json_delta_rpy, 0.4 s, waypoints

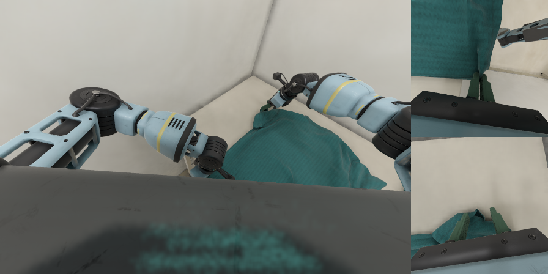R 679 -275 861, 36 26 -90, 76 -63 13, 47. L 293 29 822, -8 17 -98, -71 68 17, 5. Base. Camera 143 5 1371, 53 4 -85, 7 -100 0

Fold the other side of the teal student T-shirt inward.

{"right": {"position": {"x": 2.0, "y": 4.7, "z": -34.6}, "rotation": {"roll": 0.4, "pitch": 1.0, "yaw": -0.3}}, "left": {"position": {"x": -0.1, "y": 0.1, "z": 0.0}, "grip": 0.06}, "base": {"forward": 0.2, "left": 0.1, "turn_left": 0.0}}
